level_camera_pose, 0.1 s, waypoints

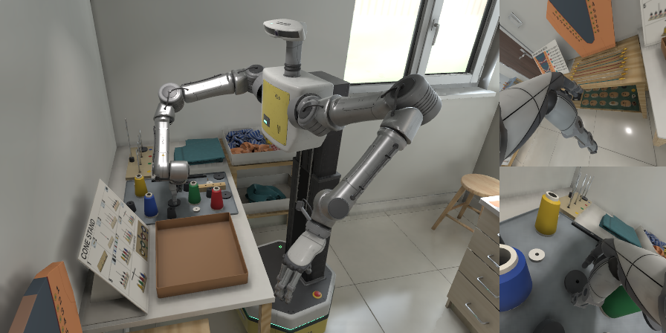R -328 912 1332, -10 99 -2, -21 -1 98, 40, tips 12 12 134, 16 88 136, 7 47 80, -11 44 71. L 133 735 686, 0 100 0, 67 0 74, 104, tips 9 10 133, 25 -112 135, 6 -113 135, -11 -113 131. Base. Camera 948, 1 49 87, 100 -2 0
R418728583490599498479499598040t500500500i500500500m500500500r500500500 L533684421500600500567500574104t500500500i500500500m500500500r500500500 B500500500

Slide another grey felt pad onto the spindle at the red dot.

R418732583489599498479500598039i500501500m500500499r500500499
